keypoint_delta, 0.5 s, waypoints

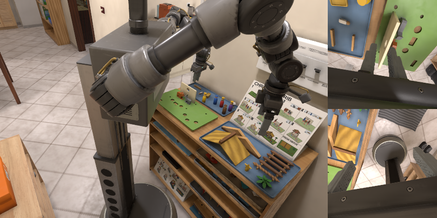R 362 451 555, 0 100 0, -34 0 -94, 110. L 246 668 1259, -8 99 9, -75 0 -66, 22. Base. Camera 862, 2 59 80, 100 -4 0

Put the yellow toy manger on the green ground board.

R502501501499500500499499500 L599563564494501449537502516 B500500500
